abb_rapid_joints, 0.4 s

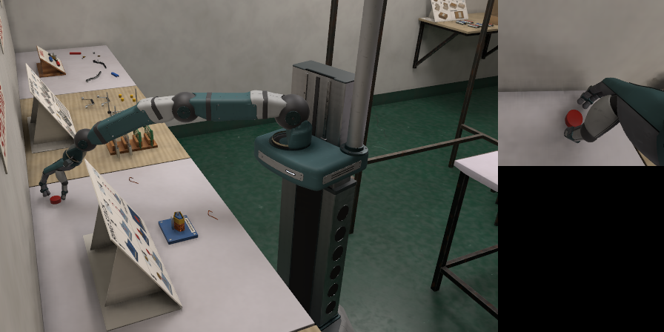R joints 40 82 34 25 23, 696 -494 29, 21 13 -97, 53 -85 0, 54, tips 15 12 124, 21 81 126, 4 81 125. Torso joints 705. Base. Camera 1105 1023 916, -57 -67 -47, -77 64 2
MoveAbsJ [39.8,81.9,34.0,24.7,22.9], vmax, fine, tool0;
g_MoveTo 53.9;
Set_thumb [15.1,12.4,124.3];
Set_index [21.1,81.3,125.6];
Set_middle [3.8,81.5,125.4];
Set_torso [704.9];
Set_base [0.0,0.0,0.0];

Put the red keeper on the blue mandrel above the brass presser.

MoveAbsJ [39.7,84.0,31.9,24.8,23.0], vmax, fine, tool0;
g_MoveTo 54.2;
Set_thumb [15.2,12.4,124.3];
Set_index [21.1,81.5,125.6];
Set_middle [3.9,81.3,125.3];
Set_base [0.1,0.0,0.0];
